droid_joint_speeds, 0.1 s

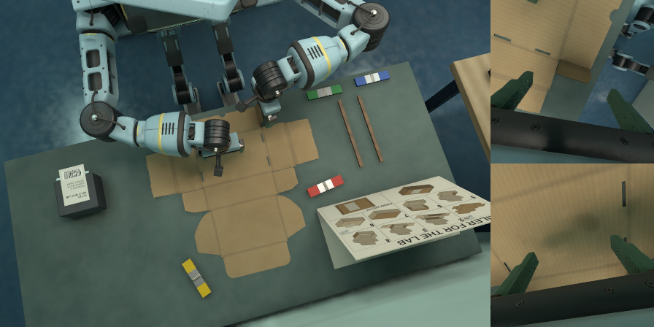R joints 117 15 -85 88 85 -92 76, 523 -16 844, 0 3 -100, -4 -100 -3, 107. L joints 131 39 -89 118 101 -91 -5, 430 135 913, -3 -4 -100, -99 -10 3, 110. Torso joints 329. Base. Camera 805 -29 1986, -20 6 -98, 26 97 1

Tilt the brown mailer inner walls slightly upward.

[-0.03, 0.00, -0.02, -0.01, -0.03, 0.03, -0.01, 0.02, -0.04, 0.00, -0.02, 0.03, -0.07, 0.02, -0.09, 0.00, 0.000, 0.000, 0.000, 0.00]
